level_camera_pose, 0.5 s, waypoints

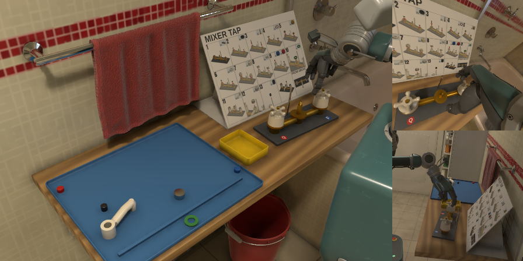R 356 544 1033, -22 97 5, 8 -3 100, 76, tips 15 2 124, 24 92 125, 6 93 125, -10 40 66, -21 39 59. Base. Camera 698, 0 57 82, 100 -1 0
R589636508478597505508497600076t500500500i500500500m500500500r500500500l500500500 B500500500

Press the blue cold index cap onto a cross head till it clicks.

R574636494486599500490498599058t500508500i500490500m500490500l499500500
